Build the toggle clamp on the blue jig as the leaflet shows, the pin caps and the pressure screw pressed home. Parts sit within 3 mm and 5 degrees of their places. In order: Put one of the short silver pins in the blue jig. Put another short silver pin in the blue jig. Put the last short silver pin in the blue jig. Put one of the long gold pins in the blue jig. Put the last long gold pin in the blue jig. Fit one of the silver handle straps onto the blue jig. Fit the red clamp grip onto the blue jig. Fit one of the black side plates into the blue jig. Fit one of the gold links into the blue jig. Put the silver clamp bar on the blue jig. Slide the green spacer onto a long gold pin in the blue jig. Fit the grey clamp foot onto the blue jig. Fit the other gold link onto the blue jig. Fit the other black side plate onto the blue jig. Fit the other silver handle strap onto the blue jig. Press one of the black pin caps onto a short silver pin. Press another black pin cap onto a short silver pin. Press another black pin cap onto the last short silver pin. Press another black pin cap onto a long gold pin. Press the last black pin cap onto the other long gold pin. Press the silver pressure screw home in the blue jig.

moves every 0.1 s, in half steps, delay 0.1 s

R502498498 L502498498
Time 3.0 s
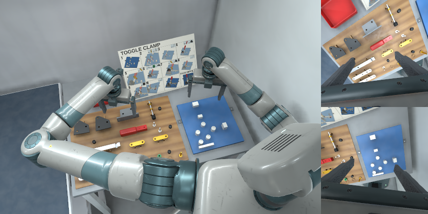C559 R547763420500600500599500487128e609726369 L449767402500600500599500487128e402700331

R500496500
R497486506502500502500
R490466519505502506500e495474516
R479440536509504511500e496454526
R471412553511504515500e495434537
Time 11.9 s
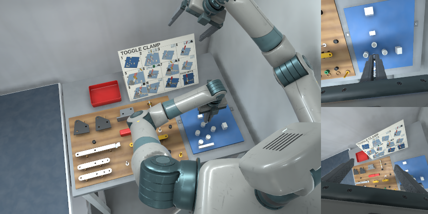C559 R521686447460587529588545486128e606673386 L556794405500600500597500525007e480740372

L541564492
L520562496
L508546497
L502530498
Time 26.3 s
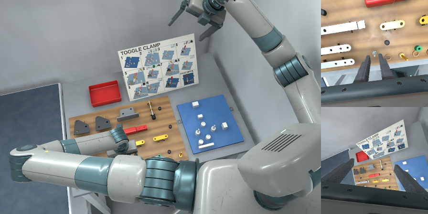C559 R521686447460587529588545486128e607673386 L454810358500600500597500526027e396696317

L502536500
L500526498
L502516498
L502506498
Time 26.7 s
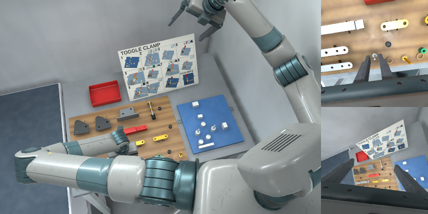C559 R521686447460587529588545486128e606673386 L454816359500600500597500526027e398700317

hold
L502498498500500500474
hold
hold
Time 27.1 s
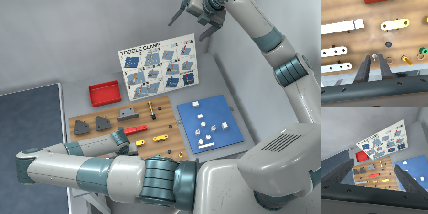C559 R521686447460587529588545486128e607673386 L454817359500600500597500526027e398701317

hold
L502490500
L502478500
L502454500
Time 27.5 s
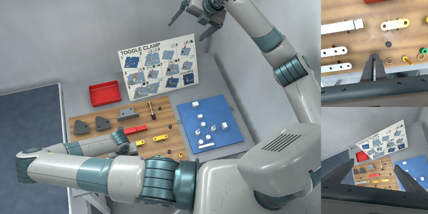C559 R521686447460587529588545486128e607673386 L454816359500600500597500526007e398701317

L502424498
L520402502
L551396511
L590410522
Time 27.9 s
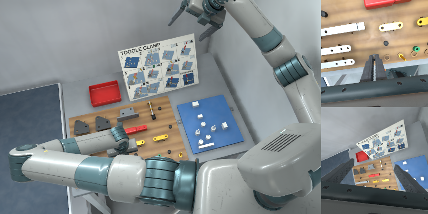C559 R521686447460587529588545486128e607673386 L457803359500600500597500526007e396694317

L620436533e539582553
L638462538
L647480543
L650488542
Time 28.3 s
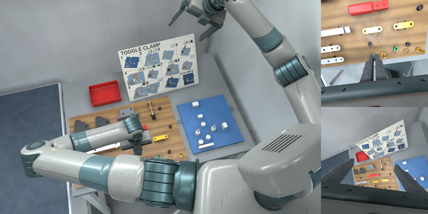C559 R521686447460587529588545486128e606673386 L476795365500600499597500526007e403709326

L650492542
L650492542
L652492542
L652492542
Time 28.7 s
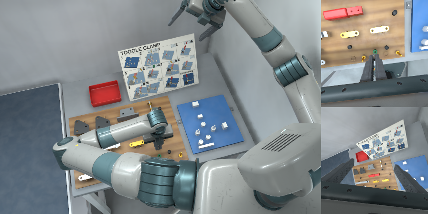C559 R521686447460587529588545486128e606673386 L496795371500600499597500526007e416724336

L652492542e641578592
L652492542e643560591
L652492542e638532602
L650494541e635516598
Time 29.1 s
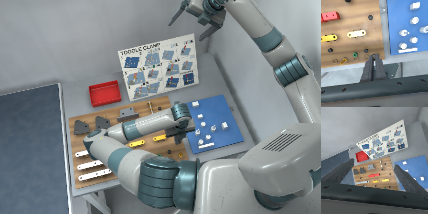C559 R521686447460587529588545486128e606673386 L520794378500600499597500526007e438738350

L646498539e628494599
L628514535e611496576
L599538527e589504546
L566558516e560516515
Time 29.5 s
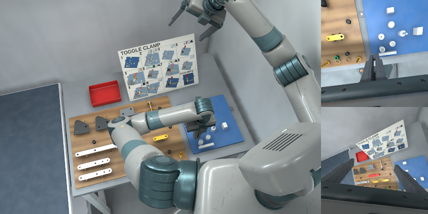C559 R521686447460587529588545486128e606673386 L541795384499600499597501526007e458740364

L537566507e532520495
L516558501
L506542499
L502528498
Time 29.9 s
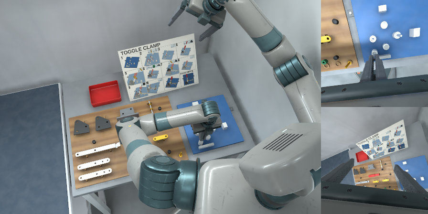C559 R521686447460587529588545486128e606673386 L548805385500600499597500526007e466742366

L502516500
L502508498
L502504498
hold
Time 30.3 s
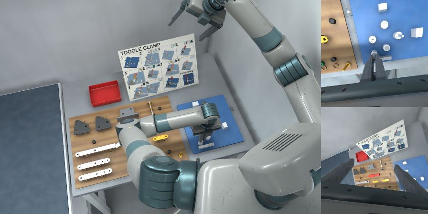C559 R521686447460587529588545486128e606673386 L548808386500600500597500526007e466743364

hold
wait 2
L502500498
L502504498
L502508498
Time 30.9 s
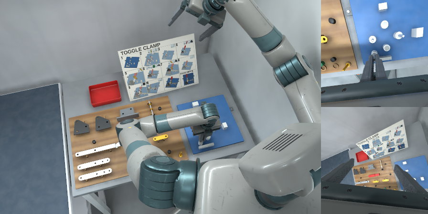C559 R521686447460587529588545486128e606673386 L548808385500600500597500526007e466743364

L502510498
L502510498
L502508498
hold
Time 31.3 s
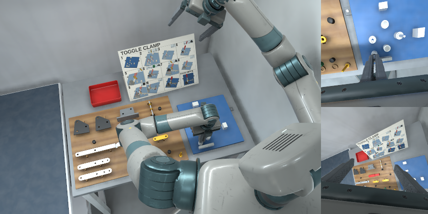C559 R521686447460587529588545486128e606673386 L548810386500600500597500526007e466744364

hold
hold
hold
L502500498500500500513
hold
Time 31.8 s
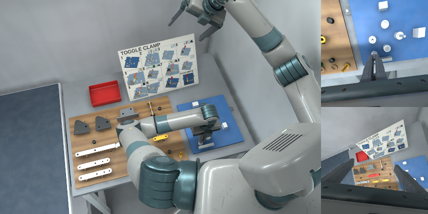C559 R521686447460587529588545486128e606673386 L548810386500600500597500526008e466744364

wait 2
L502496498
L502488498
L500474496
L491452493
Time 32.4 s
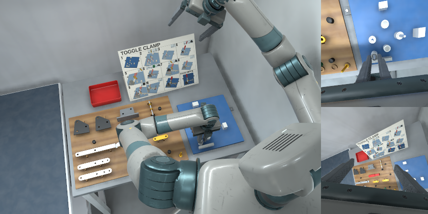C559 R521686447460587529588545486128e606673386 L548810385500600500597500526020e466744364

L478434484
L451436466
L423452447500500502507
L399478431500500502500e398478457
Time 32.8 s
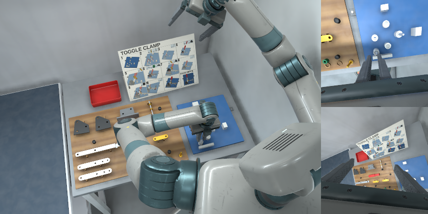C559 R521686447460587529588545486128e606673386 L545802384501600500597500526020e462742364

L389498426e388476444
L397518431e396478441
L416532441
L446536461
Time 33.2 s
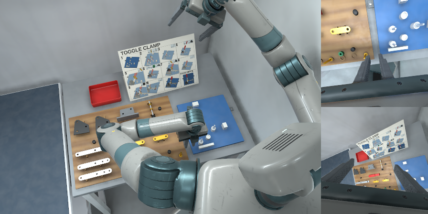C559 R521686447460587529588545486128e606673386 L529800374500600500597500526027e446739357

L472534476
L489524491
hold
hold
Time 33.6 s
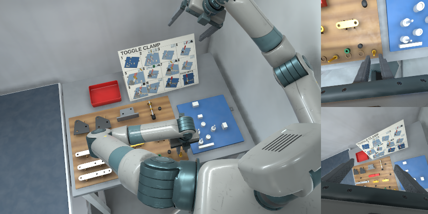C559 R521686447460587529588545486128e606673386 L522806369500600500597500526027e439738351

hold
hold
hold
L502506500
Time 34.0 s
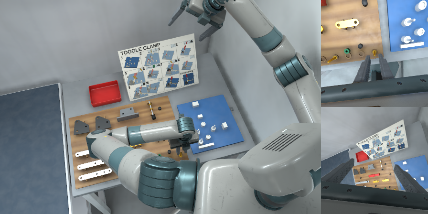C559 R521686447460587529588545486128e606673386 L521807369500600500597500526027e439738351

L502514500
L502526502
L502532502
L500534500
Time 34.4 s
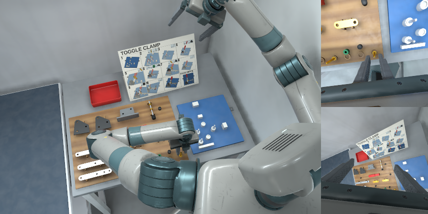C559 R521686447460587529588545486128e606673386 L521809369500600500597500526027e439739350

L500528498
L502518498
hold
hold
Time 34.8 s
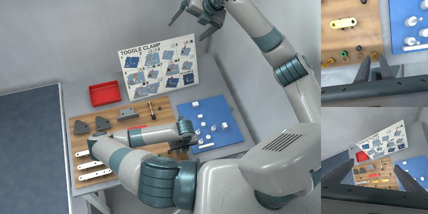C559 R521686447460587529588545486128e606673386 L521814370500600500597500526027e440740349

L502500498500500500474
hold
hold
hold
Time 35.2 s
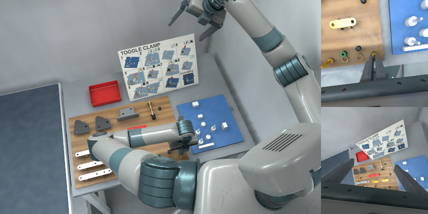C559 R521686447460587529588545486128e606673386 L521814370500600500597500526007e440741349

L500496498
L500486498
L502470498
L502442500
L508416501
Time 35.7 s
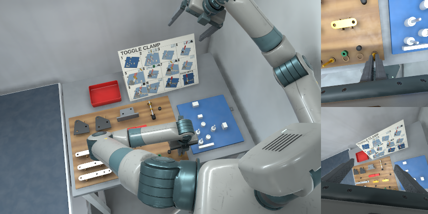C559 R521686447460587529588545486128e606673386 L521811370500600500597500526007e439740349

L530398515
L555398533e553482570
L585418552
L606442567
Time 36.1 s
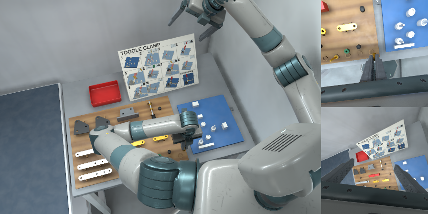C559 R521686447461587529588545486128e606673386 L526797373500600500597500526007e442738355

L619464573e622500581
L626478577e620482587
L621492575e614476580
L611506568e606482563
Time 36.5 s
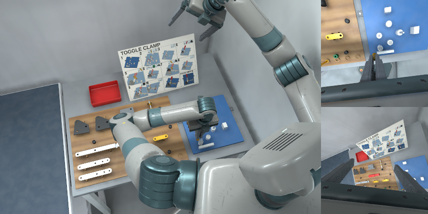C559 R521686447460587529588545486128e606673386 L544792384499600499597501526007e460737368

L585534550e581498533
L557558533
L530570517
L512566505
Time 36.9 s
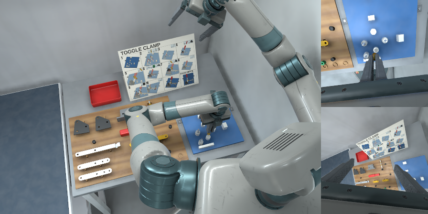C559 R521686447460587529588545486128e606673386 L557797392499600499597501526007e474736375

L504550500
L502532498
L502520498
L502512498
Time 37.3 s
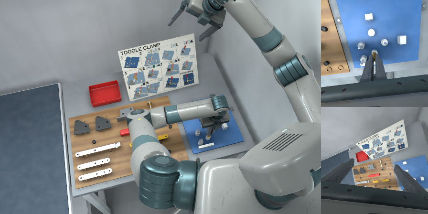C559 R521686447460587529588545486128e606673386 L558806393500600500597500526007e476739372

hold
hold
hold
hold
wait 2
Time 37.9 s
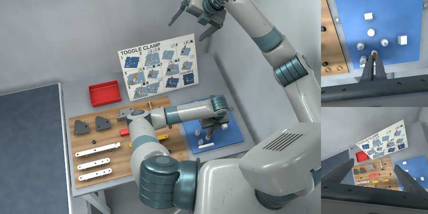C559 R521686447460587529588545486128e606673386 L558807393500600500597500526007e476739372

L502502500
L500504500
L500508500
L502510498502500500500
L502510498
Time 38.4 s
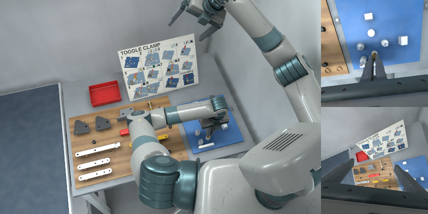C559 R521686447460587529588545486128e606673386 L558808393500600500597500526007e476740372

L502508498
hold
hold
hold
L502500498500500500514
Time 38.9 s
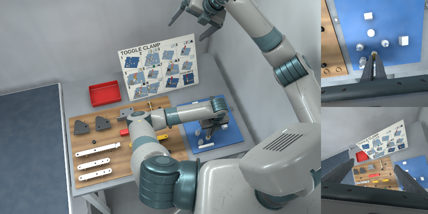C559 R521686447460587529588545486128e606673386 L558809393500600500597500526007e476740371

hold
L502500498
hold
L502492498
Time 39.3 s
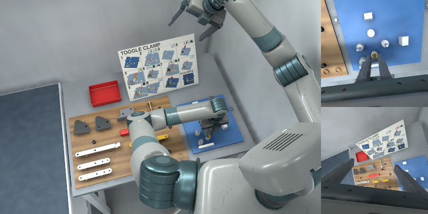C559 R521686447460587529588545486128e606673386 L558809393500600500597500526021e476740371

L502480498
L491462493
L475440486
L443436473500500500506
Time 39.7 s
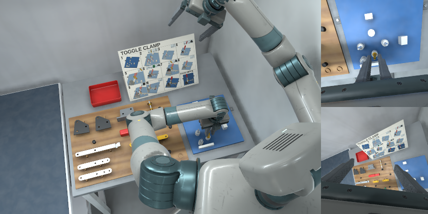C559 R521686447460587529588545486128e606673386 L557806393500600500597500526021e476740372

L412446458e408476486
L384466444e385476470
L370484438e371476456
L365494432e366474442
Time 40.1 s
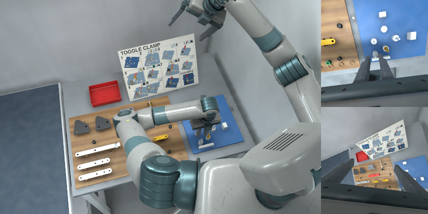C559 R521686447460587529588545486128e606673386 L541798386500600501597499526027e458736368

L363500432
L363500432
L363500432
L363500432
